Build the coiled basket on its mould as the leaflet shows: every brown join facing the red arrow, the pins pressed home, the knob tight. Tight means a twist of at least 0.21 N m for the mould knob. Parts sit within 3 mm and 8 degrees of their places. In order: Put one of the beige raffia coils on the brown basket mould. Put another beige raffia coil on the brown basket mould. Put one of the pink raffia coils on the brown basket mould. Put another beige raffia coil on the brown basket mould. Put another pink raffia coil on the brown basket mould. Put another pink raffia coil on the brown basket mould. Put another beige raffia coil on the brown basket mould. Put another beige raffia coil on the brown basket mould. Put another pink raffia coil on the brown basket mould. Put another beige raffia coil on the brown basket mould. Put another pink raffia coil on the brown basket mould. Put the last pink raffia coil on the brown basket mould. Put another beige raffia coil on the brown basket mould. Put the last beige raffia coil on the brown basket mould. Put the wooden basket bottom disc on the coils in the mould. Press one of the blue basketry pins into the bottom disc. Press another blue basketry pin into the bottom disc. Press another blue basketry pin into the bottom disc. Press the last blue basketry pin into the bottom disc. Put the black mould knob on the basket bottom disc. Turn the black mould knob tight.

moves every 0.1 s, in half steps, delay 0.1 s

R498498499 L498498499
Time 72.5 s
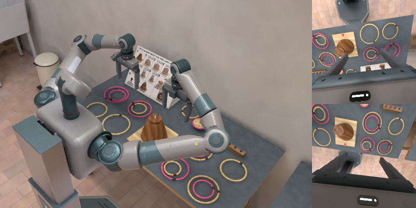C542 R540748515500600500575500434128e574720448 L477764591500600500425500566128e409727630

B504500504
B514499515
B527498528
B536498537
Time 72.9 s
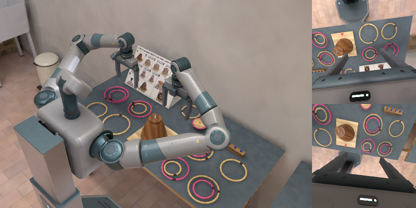C542 R541748520500600500577500436128e577720453 L475763594500600501423500564128e408727632

B537498539
B532499533
B521499522
hold
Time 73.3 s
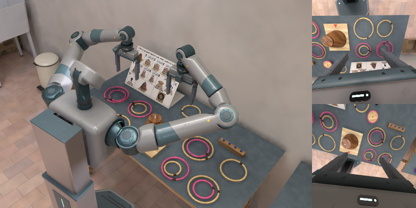C542 R547749548500600499583500445128e590720485 L474764615500600499417500555128e400727643

hold
R496496491
hold
hold
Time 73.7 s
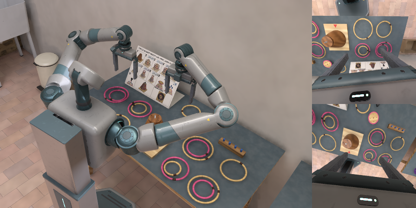C542 R546748545500600500584500445128e590720485 L472763612500600500417500555128e400727642

hold
hold
L495496495
hold
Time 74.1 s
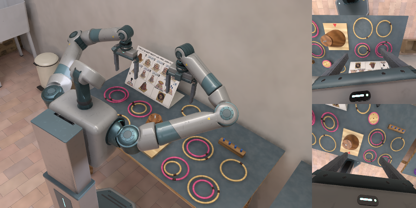C542 R546748546500600500584500445128e590720485 L473764613500600500417500555128e400727642

hold
hold
R505512503e501500494 L495512495e492496500
R512528505500500500460e502498481 L493530487500500500460e482488500
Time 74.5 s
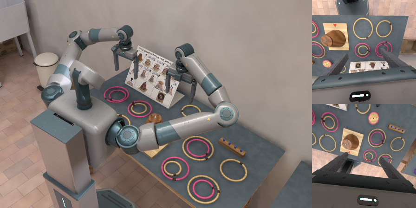C542 R546748546500600500584500445128e590720485 L473764613500600500417500555128e400727642

R524560513500502500460e502500467 L490564476500500500460e473486500
R538590522500506500460e505506462 L487596464500500500460e478508503
R559620531500522500460e510528467 L483628455500502500460e486544510
R575640539502540500460e515550476 L480648449500504500460e495572514
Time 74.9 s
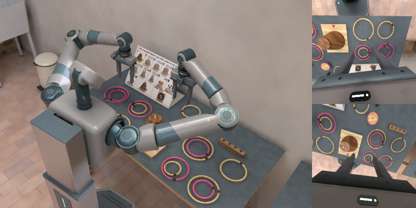C542 R552761550500600499581500442048e590721480 L471777608500600501417499555050e396727643

R582650540502562500474e517564484 L480662443500506498472e503590514
R581656538501580498500e516570488 L483666438500508498500e515600513
R582656534501592498500e513570495 L483664436498508499500e519604510
R582656534501598498500e513576501 L481660437498508500500
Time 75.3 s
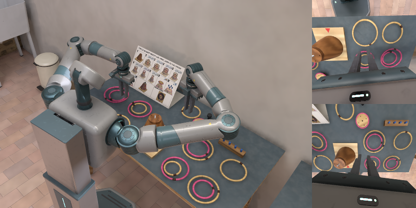C542 R564783556499600499559500419022e592728477 L469801601500600501418499558022e397738644

R581656536501600498500e510576508 L479658439498508500500
R578658541501600498500 L480656443
R576660541501594498500 L480640449500504498500
R573660540501584498500 L483616457
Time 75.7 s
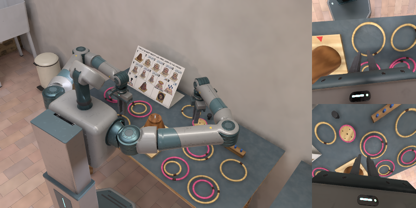C542 R578811562499600499501499400022e594743479 L466829590499600500421499561022e401760644

R570652535501564498500 L484582467
R565638530501544498500 L489554478
R549610525 L491528488
R531584519503512497500
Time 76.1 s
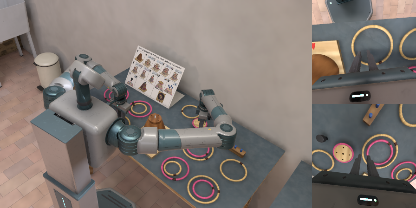C542 R588832567499600499474498404022e594751483 L464840586500600500421500561022e402768643

R515550511 L495504497
R503526503
hold
hold
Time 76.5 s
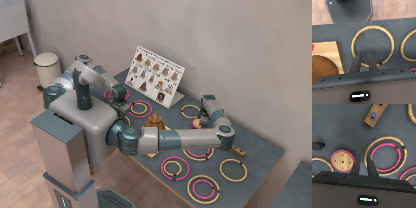C542 R591841569500600500471500404022e594756485 L464841586500600500421500561022e402769643

R498498500500500500500
hold
hold
hold
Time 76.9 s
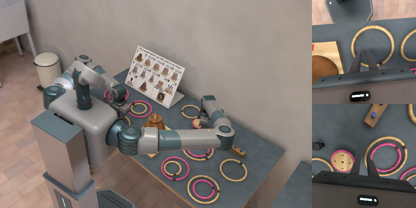C542 R591841569500600500471500404022e594757485 L464841586500600500421500561022e402769643

hold
hold
R496496499 L496498499
R496494499
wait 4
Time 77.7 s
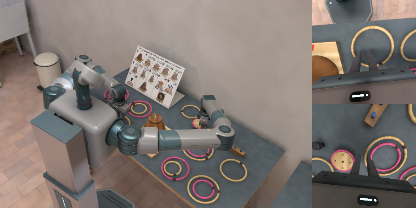C542 R591841569500600500471500404022e594756485 L464841586500600500421500561022e401769643

R497504497
R497512495e499498506
R496524493e499508504
R495528495e498512509
R495530497e498514509
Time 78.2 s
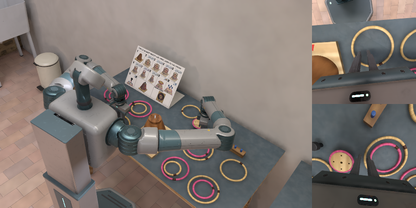C542 R591843568500600500471500404022e594756485 L464841586500600500421500561022e401769643

R495526497
R495520497
R496512499
R498506499
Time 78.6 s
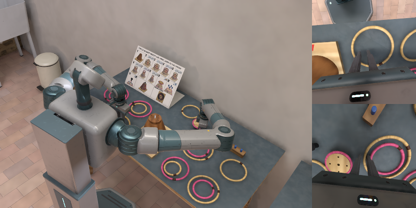C542 R590848568500600500471500404022e594758486 L464841586500600500421500561022e401769643

R498502499500502500478
hold
hold
hold
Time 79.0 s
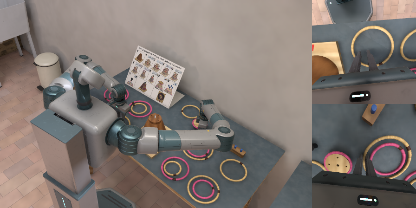C542 R590849568500600500470500405011e594759486 L464841586500600500421500561022e401769643

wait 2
R498494499
R498486499
R500470498
R500444492500502500500
R496416484500506500500
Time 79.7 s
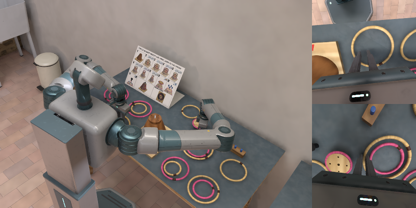C542 R591845568500600500470500405011e594757485 L464841586500600500421500561022e401769643

R487386472500520500500
R477364462500536500500
R459350456498558500500
R440344457498574500500e500436467
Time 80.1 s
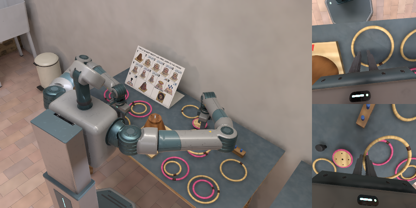C542 R588825563500600501454501411011e595750477 L464841586500600500421500561022e401769643

R418344458498586500500e497432480
R398350463498590500500e496432491 L498498500
R377366478499592502500e494436516
R362390498499592502500e491440547
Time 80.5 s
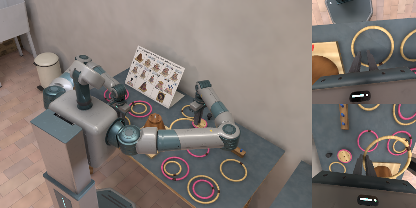C542 R576804557500600501422501438011e594741474 L464841586500600500421500561022e401769643

R351436523499588502500e487450583
R350488542498580500500
R369552544498562500500
R396604537499542502500
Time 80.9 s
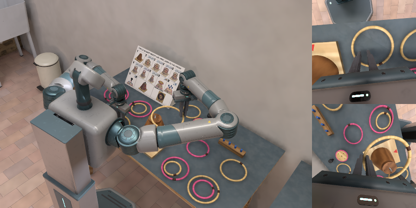C542 R553795561501600500402501481011e593733484 L464841586500600500421500561022e401769643

R426642526500524502500e495564571
R448658517e497576554
R466654514
R480640513
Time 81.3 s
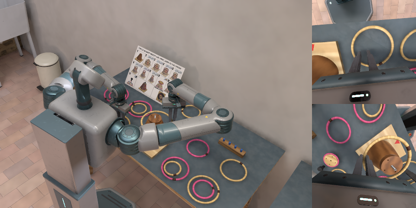C542 R541820566500600499400500495011e591743499 L464841586500600500421500561022e402769643

R490612509
R495584503
R498550500
R498526499
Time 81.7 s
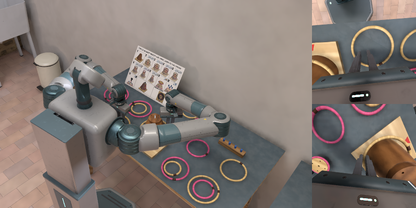C542 R540836567500600500400500495011e591752501 L464841586500600500421500561022e401769643

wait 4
R498498499
hold
L498498499
hold
R498498499500500500515
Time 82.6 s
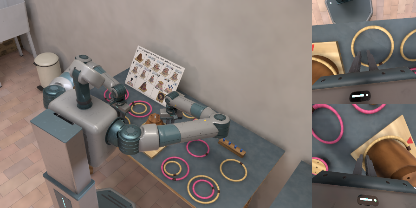C542 R540837567500600500400500495011e591753501 L464841586500600500421500561022e401769643

R498498499500500500505 L504498491
L511496479
L528490462
R494496499 L547486448
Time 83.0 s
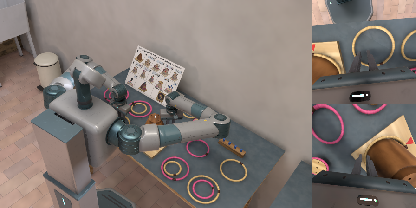C542 R541837567501600500400501495015e591753501 L465841584500600500421500561022e405769642

R493488498 L548490451
R493476496 L532502463
R490464494
R490456492500500502505 L502506491
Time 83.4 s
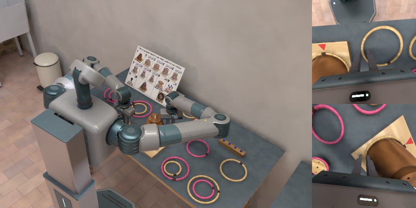C542 R541835567500600500400500495016e591752501 L472840577500600500421500561022e415770640

R500458484
R509462469
R528470444500492500500
R542482418500480500500 L498498499
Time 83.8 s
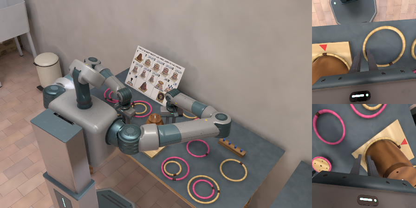C542 R541829564500600500400500495021e592749495 L472841577500600500421500561022e416770639

R553494397500456500500
R559504385500430500500e514500361
R562512380498408500500e506502355
R562516380498394499500e498502354
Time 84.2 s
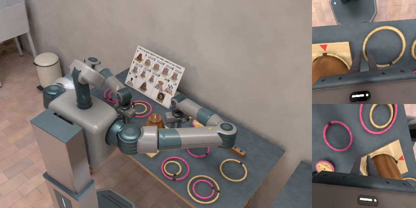C542 R549828550500600501403500475021e595749479 L472841577500600500421500561022e416770639

R560518383500386498500e487506353
R557520386500384500500e480506357
R555520388500384500500
R553520388498386500500
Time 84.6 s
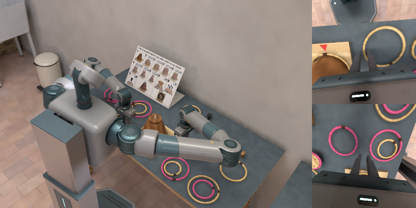C542 R560831529499600501441500419021e592750449 L472841577500600500421500561022e416770639

R555520388500390498500
R557520387500396498500
R556522392500412498500
R556524398500436498500
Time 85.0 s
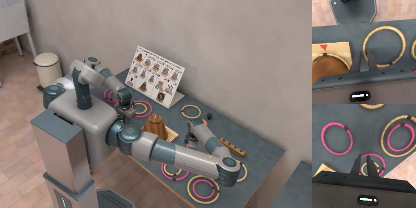C542 R568835513499600501490500400021e587751432 L472841577500600500421500561022e416770639

R547524413498460499500
R537522431
R526518455
R514512474
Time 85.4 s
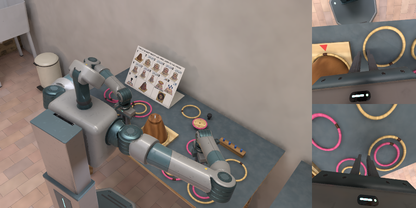C542 R577839499499600500519500402021e579751416 L472841577500600500421500561022e415770639

hold
hold
hold
L498500499
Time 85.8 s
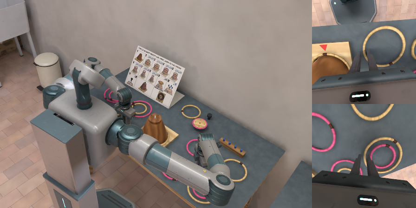C542 R579841496500600500520500402021e577751414 L472841577500600500421500561022e415770639

L498508500
L498520500
L499532502
L500540502
L500536502
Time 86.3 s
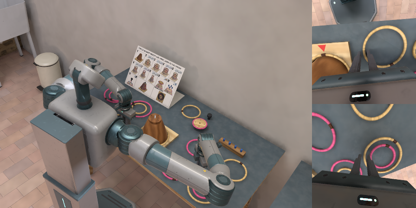C542 R579841496500600500520500402021e577751414 L472844577500600500421500561022e415773639

L500528500
hold
L498506499500500500478
hold
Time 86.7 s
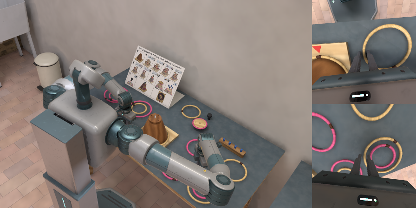C542 R579841496500600500520500402021e577751414 L473849577500600500421500561022e415776638

hold
hold
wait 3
L498492499
L498482500
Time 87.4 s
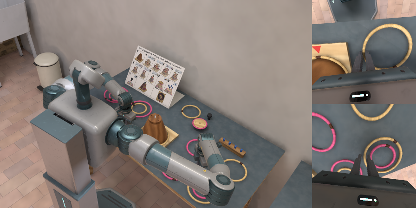C542 R579841496500600500520500402021e577751414 L473849577500600500421500561011e415776638

L500464500500498500500
L504446499500492500500
L508424500500472500500
L515408503500448500500
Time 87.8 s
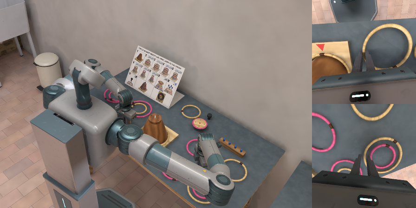C542 R579841496500600500520500402021e577751414 L474841577500600500418500557011e416771639

L519398504500418500500
L524392507500396500500e525438502
L529390508500380500500e525434502
L533388510500374500500e530428497
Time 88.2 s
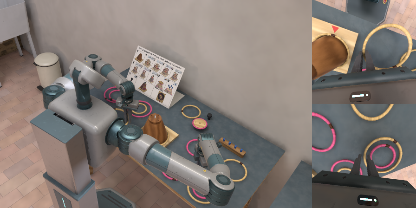C542 R579841496500600499520500402021e577751414 L478824578500600500400500509011e419762640

L540390511500370500500e534426494
L545392514500370500500
L551396515500370500500
L559398513500370500500
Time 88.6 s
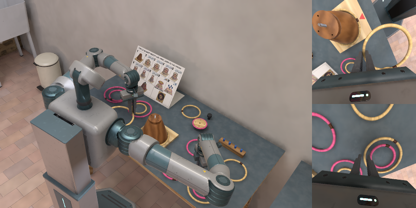C542 R579841496500600500520500402021e577752414 L484809580500600500414500448011e423753639

L568410519500368500500
L575430523500368500500
L578476524502370500500
L571524522502374500500
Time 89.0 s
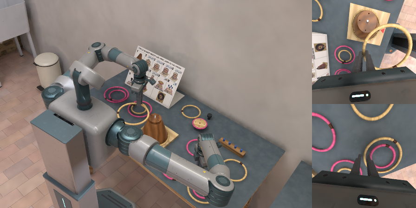C542 R579841496500600500520500402021e577752413 L497796584499600500480499402011e431740636

L553568516501386498500
L533594510501406498500
L520608507501434498500
L514614505501462498500
